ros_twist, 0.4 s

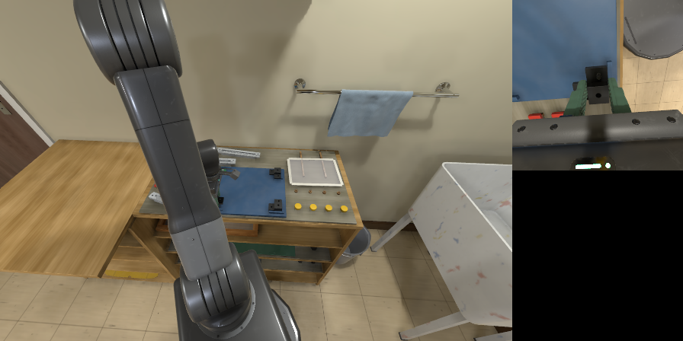R 397 -61 852, 0 0 -100, -90 43 0, 29. Base. Camera -94 -30 1486, 65 -26 -72, -37 -93 0

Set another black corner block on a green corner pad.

twist: {linear: {x: -0.006, y: -0.001, z: -0.034}, angular: {x: 0.02, y: -0.01, z: 0.00}}
gripper: {position: 0.000}
cmd_vel: {linear: {x: 0.000, y: 0.000}, angular: {z: 0.000}}
